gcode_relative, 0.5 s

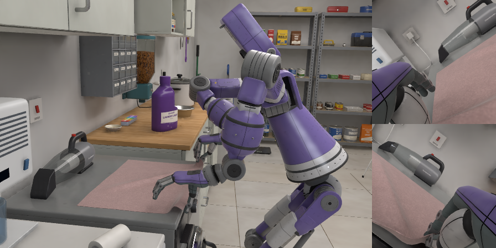R 350 62 38, 42 5 -91, 90 10 42, 0, tips 14 41 124, 21 48 125, 3 47 125, -13 47 122. L 378 487 31, 45 3 -89, -89 -6 -45, 89, tips 15 5 124, 22 -99 126, 4 -99 125, -12 -99 121. Camera 176 1543 502, 15 -97 -21, -99 -16 2

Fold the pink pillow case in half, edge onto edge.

T2 G91 G1 X2.2 Y0.9 Z11.4 A0.0 B0.0 C0.0 S88.6
